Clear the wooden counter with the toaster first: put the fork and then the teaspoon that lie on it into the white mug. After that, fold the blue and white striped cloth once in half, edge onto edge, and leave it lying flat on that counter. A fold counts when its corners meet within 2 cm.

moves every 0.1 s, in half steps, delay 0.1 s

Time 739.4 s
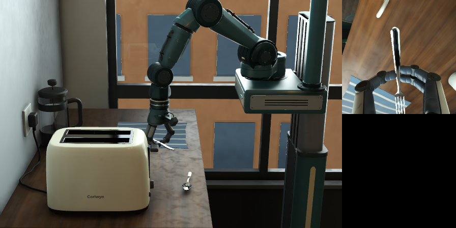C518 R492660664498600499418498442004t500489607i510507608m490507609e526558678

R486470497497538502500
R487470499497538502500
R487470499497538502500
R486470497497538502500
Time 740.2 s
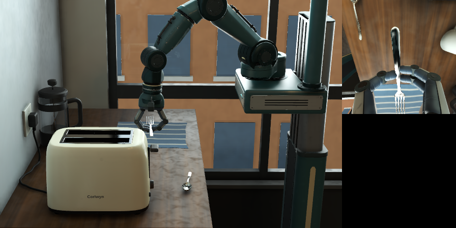C518 R484647661494600497400494501004t500489607i510507608m490507609e529554680

R487470499497538502500
R486470497497540502500
R486470497497540502500
R486470497495538503500e508500497
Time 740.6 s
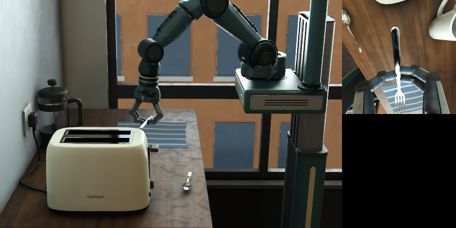C518 R481642661492600497404493526004t500489607i510507608m490507609e530553681

R486470497494538502500e508502497
R486470497494538502500
R482470498493538504500
R479468497493536507500
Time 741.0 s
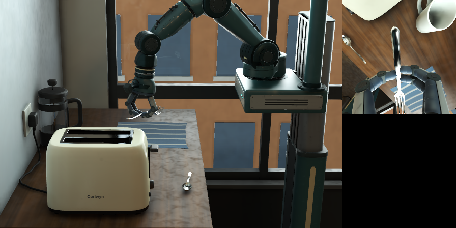C518 R478636659490599495415494553004t500489607i510507608m490507609e531552681

R478466495491536508500
R474464493489534512500
R470464494485532517500
R464464492484528523500
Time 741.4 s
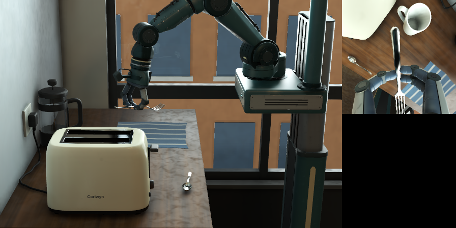C518 R472629658482598493433493574004t500489607i510507608m490507609e533551681

R460466490483522525500
R456466488481516529500
R455468489480512532500
R453472490481510534500
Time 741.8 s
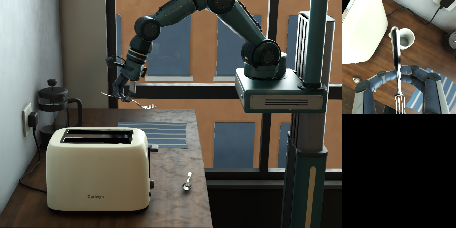C518 R463622655462591485448493585004t500489607i510507608m490507609e535549682

R451476487481508534500
R447482485479506533500
R444488484479504533500e483518497
R442496485480502532500t500506497i500495498m500494496e483534492
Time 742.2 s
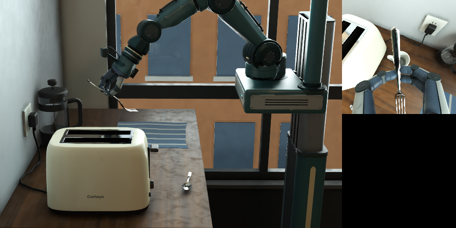C518 R451616651441577476456494589004t500489607i510507608m490507609e535550683

R441504486481500529500e482564488
R438512486483500528500
R431520483480498532500
R434522483481496529500
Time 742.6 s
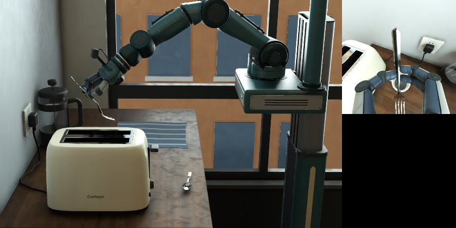C518 R437617648426558467458497591004t500489608i510508609m490507608e531562681

R448518486485496524500
R467510493491498515500
R488504496495498508500
hold
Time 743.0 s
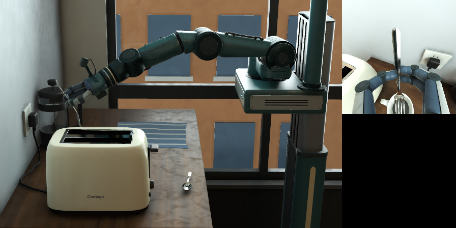C518 R425621645418542461456500590004t500489608i510508609m490507608e527585680

hold
hold
hold
R504520502
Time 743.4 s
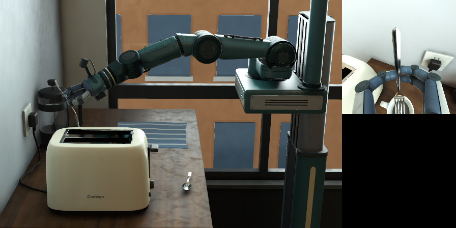C518 R425621644418541460456500590004t500489608i510508609m490507608e526586680

R507542503
R508556505
R509560506
R509564506
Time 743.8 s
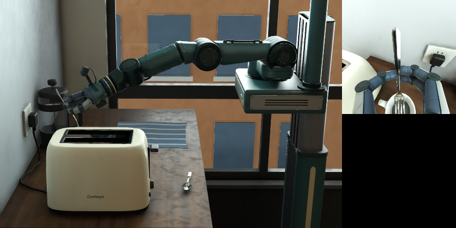C518 R426630644418541460456500590004t500489608i510508609m490507608e527597680

R506564506
R506554506
R508542505
R507534503
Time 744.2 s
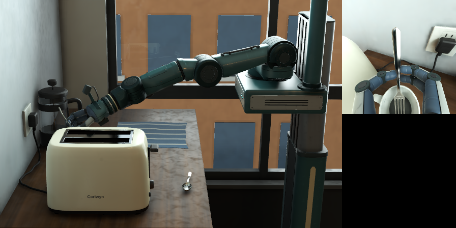C518 R426642645418541460456500590004t500489608i510508609m490507608e528606681

R505526504
R502514503
hold
hold
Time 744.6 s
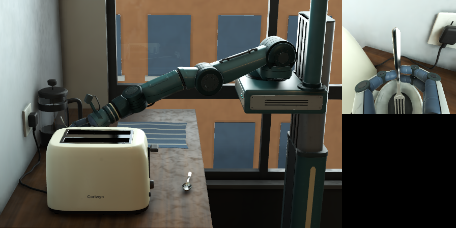C518 R427648645418541460456500590004t500489608i510508609m490507608e528612681

R504496502
hold
Rt500504498i500495498m500495498
Rt500501499i500498499m500498499
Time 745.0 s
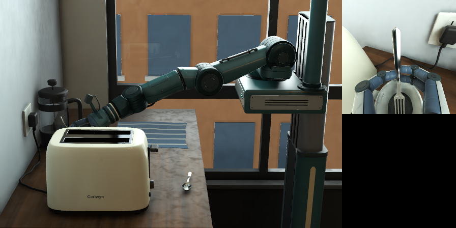C518 R427648645418541460456500590004t500489608i510508609m490507608e528612681

Rt500499500i500501500m500501500
Rt500498500i500502500m500502500
Rt500497500i500504500m500504500
Rt500496500i500505500m500504500
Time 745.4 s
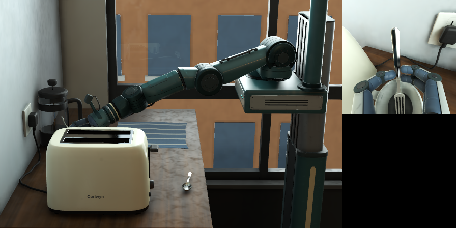C518 R427648645418541460456500590007t500487608i510509609m490508609e528612681

Rt500493500i500508500m500508500
Rt500496500m500507500
Rm500506500
hold
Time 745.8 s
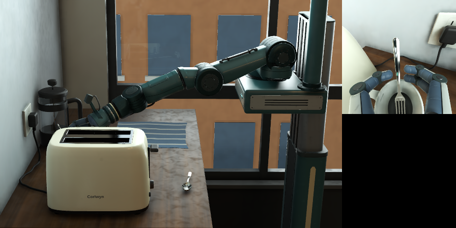C518 R427648645418541460456500590020t500481608i510516609m490515609e528612681

hold
hold
hold
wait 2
Re495486496
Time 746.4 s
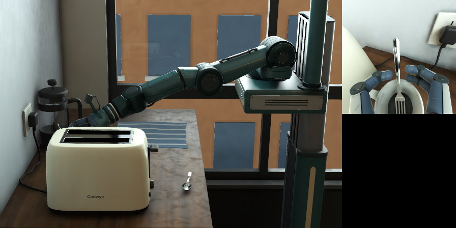C518 R427648645418541460456500590022t500481608i510517609m490518609e528612681

hold
hold
Re492476495
R505496504
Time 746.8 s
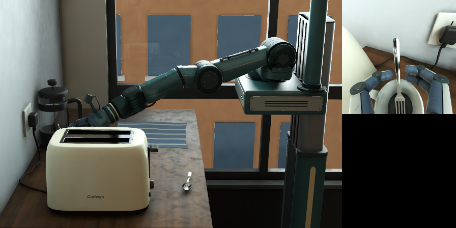C518 R427648645418541460456500590022t500481608i510517609m490518609e528610681

R520486513502500496500e509454499
R542474520503500491500
R569466524510496486500
R589472526518490481500
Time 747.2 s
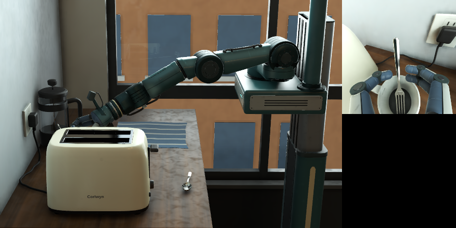C518 R433645648420545460456500590022t500481608i510517609m490518609e532595682

R597486520525484479500
R600504514529478479500
R598514507531472478500e517408496
R596518504530470476500
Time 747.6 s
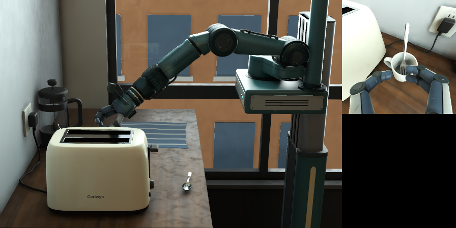C518 R454643651433563461444491582022t500481608i510517609m490518609e540575684

R595520500530468476500
R595522495530468476500
R594522491531468478500
R591522486532468476500
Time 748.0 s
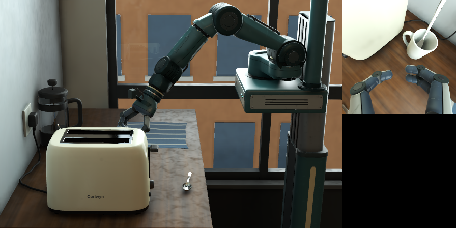C518 R475648650453580463425486564022t500481608i510517609m490518609e542561681

R588522481532468476500
R581524481532470479500e474460464
R573522481530472480500e477476465
R566520481527474480500
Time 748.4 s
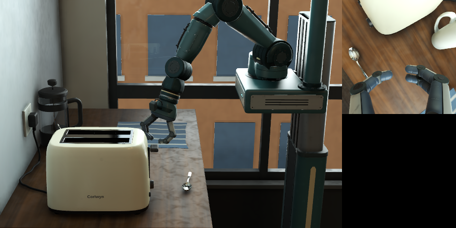C518 R491652646471592474412485545022t500481608i510517609m490518609e539554676

R565520479526474481500
R571520477526472478500
R572518475526474478500
R556514480521478481500
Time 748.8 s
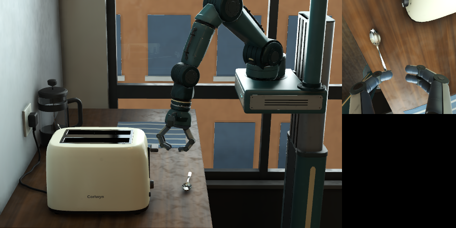C518 R506657641489599489403492524022t500481608i510517609m490518609e539554668

R537510488513486487500
R517504496506494494500
hold
hold
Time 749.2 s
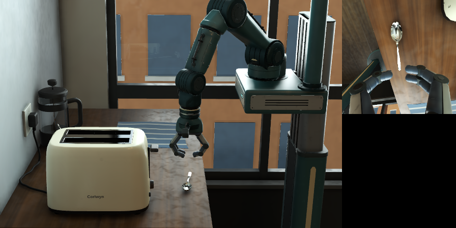C518 R515659638500600500401500512022t500481608i510517609m490518609e541557663

R503518501500498500500
R503538501500496500500
R502554499500494500500
R500562500
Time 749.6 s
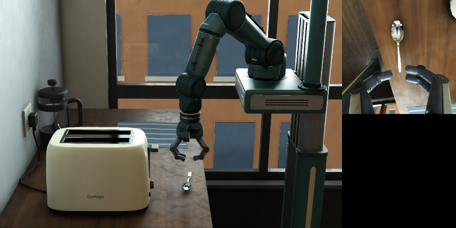C518 R515664638500600500401500511022t500481608i510517609m490518609e539559661

R501556502
R502542503
R502530503
R501520502
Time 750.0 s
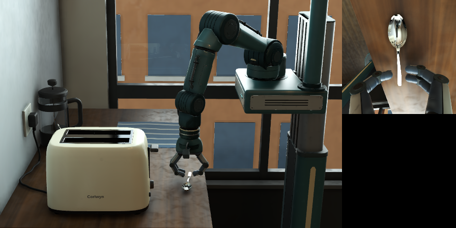C518 R515675638500600501400500509022t500481608i510517609m490518609e535568658

R501510502
hold
hold
Rt500506500i500495500m500495500
hold
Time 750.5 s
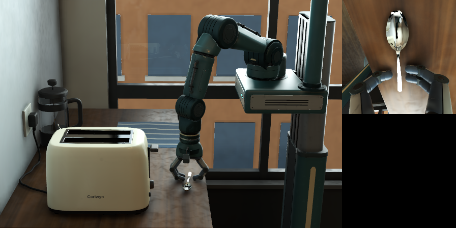C518 R515678638500600500400500509021t500482608i510517609m490518609e534570657

hold
Ri500496500m500496500
Rt500502501i500496501m500496501
Rt500497501i500496501m500496501
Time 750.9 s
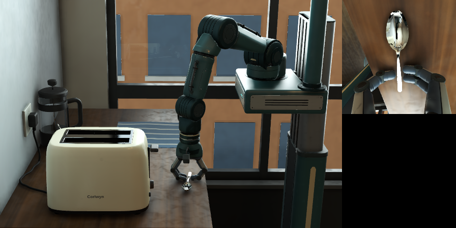C518 R515678638500600500400500509011t500487608i510513609m490513609e534570657

Ri500496501m500496501
Ri500495500m500495500
Ri500495500m500495500
Ri500495500m500495500
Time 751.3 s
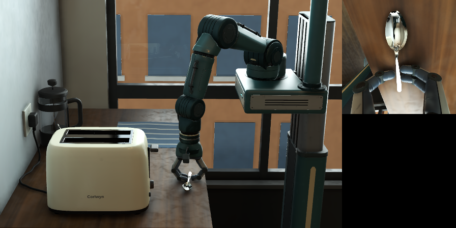C518 R515678638500600500400500509008t500485608i510507609m490508609e534570657

Rt500502500i500499500m500499500
Rt500504499i500499499m500499499
Rt500506497i500498498m500498498
Rt500506498
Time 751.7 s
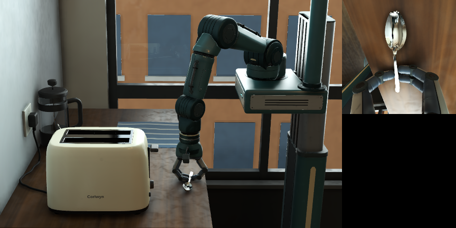C518 R515678638500600500400500509004t500487608i510505609m490506609e534570657

Ri500497498m500497498
Ri500497499
hold
hold
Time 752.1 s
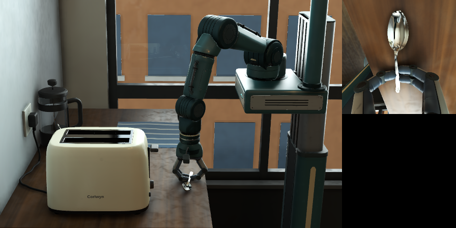C518 R515678638500600500400500509003t500488607i510505608m490505608e534570657

R502490503
R502482503500498500500
R501476502500494500500t500504498i500497498m500496499
R499474503500490500500t500503499i500497499m500497500
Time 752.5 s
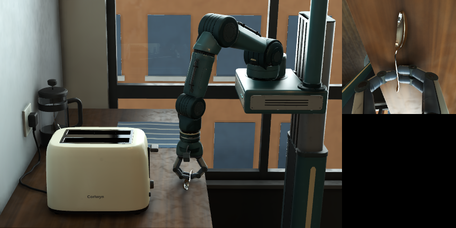C518 R515677638500600500400500509000t500490607i510504608m490504607e535569657

R499468503500480500500
R499462503500470500500t500504499i500496499
R496460505498464501500i500496498
R493462507498462501500m500497499
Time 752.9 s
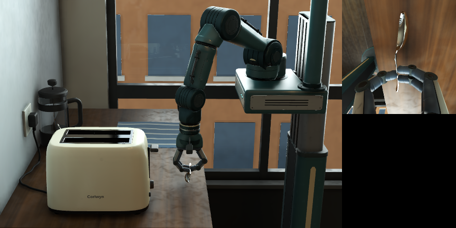C518 R515669638499600500400499491000t500490608i510503609m490503608e537562660

R490466507498462501500t500504498i500496498
R486470507498464501500
R484472508499462503500
R482472509499462503500
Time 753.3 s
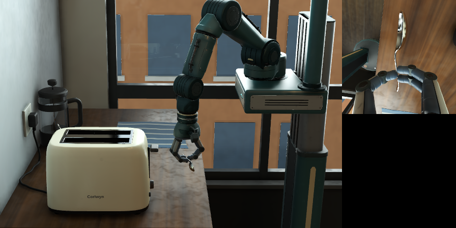C518 R512663639499600499406498467000t500490608i510503609m490503608e537558663

R483474511499462503500
R483474511499464503500
R482474509501464504500
R480474510501462504500
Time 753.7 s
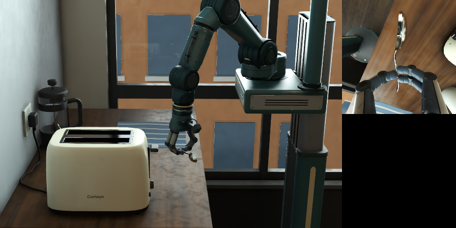C518 R508656641497600498421496439000t500490608i510503609m490503608e536554667

R482474509501462504500
R483474511499462503500
R482472509499462503500
R480474510501462504500e504494509
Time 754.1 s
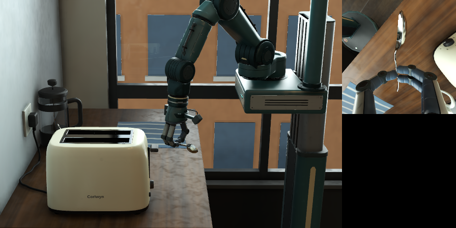C518 R504652642495600497439494421000t500490608i510503609m490503608e536552670

R482474509501464504500
R485474510502464503500
R483474511503462505500
R482474512502462506500
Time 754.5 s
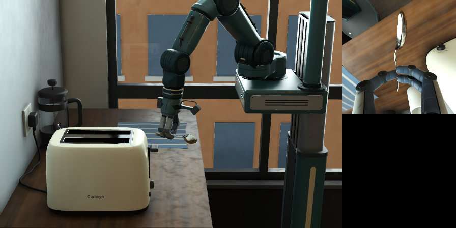C518 R499646644493600496466494406000t500490608i510503609m490503608e536549674

R480472510501462504500
R480474510501464504500
R478472510500464507500
R475472509499464510500
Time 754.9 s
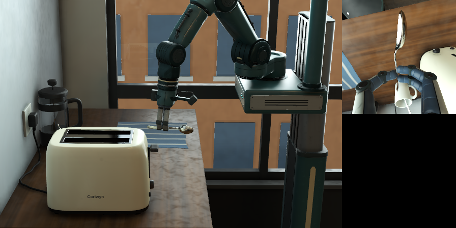C518 R495641646491599494491494401000t500490608i510503609m490503608e536547677

R472470509499464513500
R469470511498466516500
R462470511497470521500
R456470510495472525500
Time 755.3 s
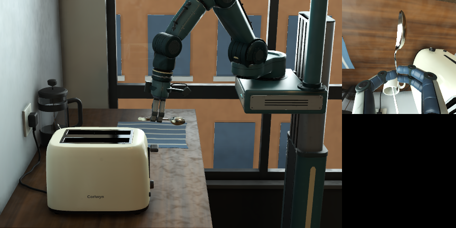C518 R488635647483598490518494402000t500490608i510503609m490503608e536545681

R451470508493478529500t500505497i500495497m500498500
R446470509489484531500
R445474507487490535500
R442474507485492536500
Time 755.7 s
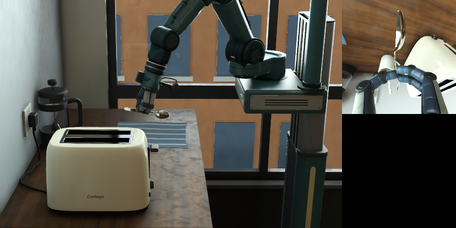C518 R475628649463591480537494407000t500490608i510502609m490504609e536542687

R441478505487492535500
R437482506487494535500
R431488504485496536500
R426494500486496538500
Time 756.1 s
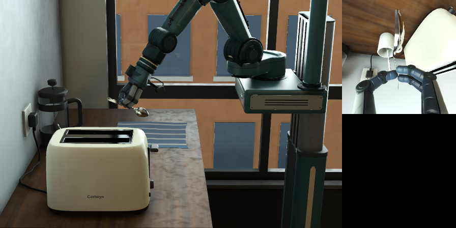C518 R463624649445578471542495409000t500490608i510502609m490504609e533543688

R420504498488498537500
R416514495489500534500
R416520495486502530500i500497497m500496498
R418522496488502529500
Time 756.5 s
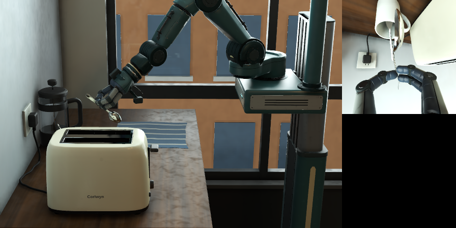C518 R443625647427557462545499411000t500490608i510502609m490504609e520554685

R433518496490502525500
R451512498492502520500
R476506499
hold
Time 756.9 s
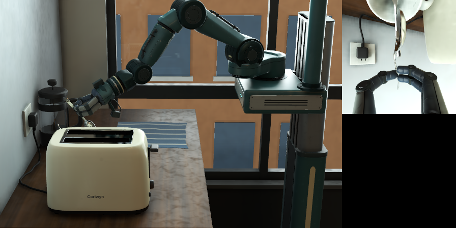C518 R429629646418541460544500410000t500490608i510503608m490503609e513563684

hold
hold
R505518504
R505540504
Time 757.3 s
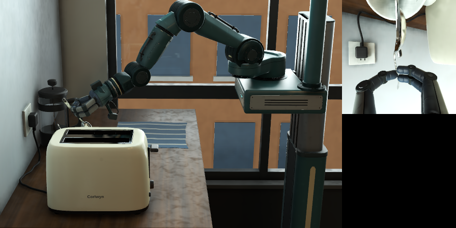C518 R429629646418541460544500410000t500490608i510503608m490503609e512564683

R506556506
R509560506i500497499
R510558505
R510550505
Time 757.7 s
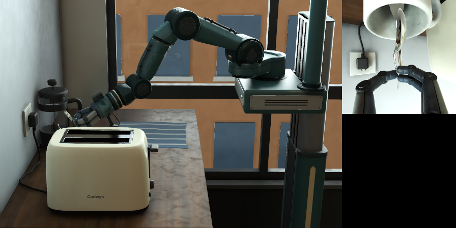C518 R430640647418541460544500410000t500490608i510503608m490503609e509570682

R508540505
R505528504
R505514504
hold
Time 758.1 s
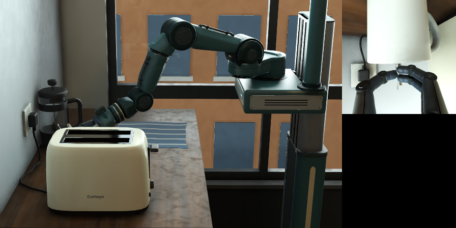C518 R431650647418541460544500410000t500490608i510503609m490503609e506577681

hold
hold
Rt500503500i500499501m500499501
Rt500493509i500511510m500511510
Rt500473517i500530518m500530518
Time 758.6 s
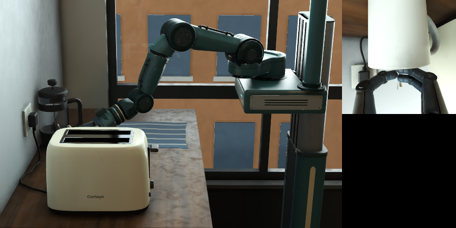C518 R431650647418541460544500410000t500490609i510504610m490504610e506577681

Rt500456514i500549514m500549514
Rt500456507i500544507m500543507
Rt500468499i500529500m500531498
Ri500519496m500517496
